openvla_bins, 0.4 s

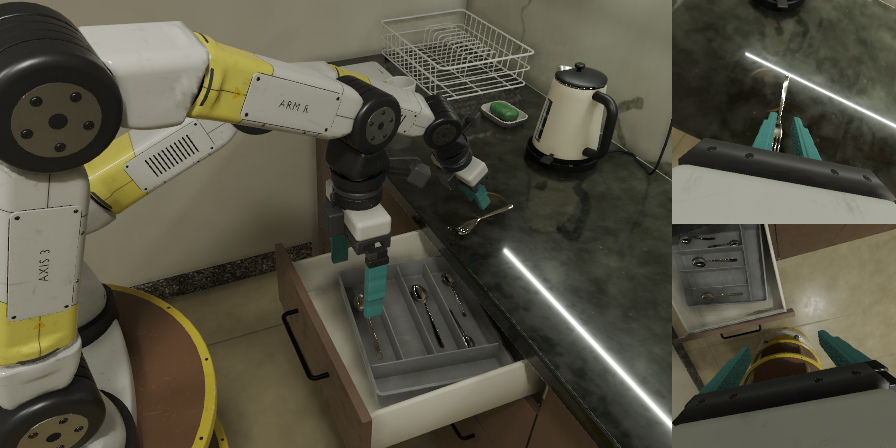R 28 79 873, 0 79 61, 37 57 -74, 110. L 298 -55 1298, 45 49 74, 57 49 -67, 26. Camera 1012, -1 -79 -61

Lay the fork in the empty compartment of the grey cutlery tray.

128 128 128 128 128 128 255 144 143 158 128 127 127 59
